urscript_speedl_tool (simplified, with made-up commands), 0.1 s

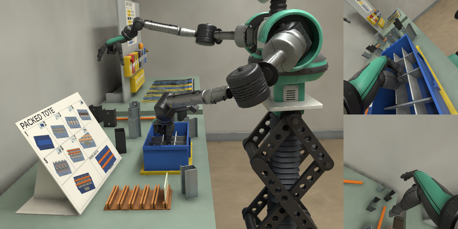R -303 176 1764, -20 98 3, -97 -21 14, 96, tips 15 -12 123, 23 106 124, 6 106 125, -10 40 66, -21 39 59. L -31 444 1292, -2 99 13, 8 13 -99, 2, tips 14 -38 124, 24 -54 126, 7 -57 125, -10 -43 56, -22 -42 51. Base. Camera 507, -1 25 97, 100 4 0

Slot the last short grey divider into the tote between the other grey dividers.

right: speedl(in_tool([0.000, 0.000, 0.000, 0.00, 0.00, 0.00]), a=5)
right: rq_move(0)
right: set_thumb([0.000, 0.000, 0.000])
right: set_index([0.000, 0.000, 0.000])
right: set_middle([0.000, 0.000, 0.000])
right: set_ring([0.000, 0.000, 0.000])
right: set_little([0.000, 0.000, 0.000])
left: speedl(in_tool([-0.003, -0.003, -0.017, 0.00, 0.00, 0.00]), a=5)
left: rq_move(217)
left: set_thumb([0.000, 0.015, 0.000])
left: set_index([-0.003, -0.016, 0.000])
left: set_middle([0.000, 0.000, 0.000])
left: set_ring([0.000, 0.000, 0.010])
left: set_little([0.000, 0.000, 0.000])
set_base([0.000, 0.000, 0.00])
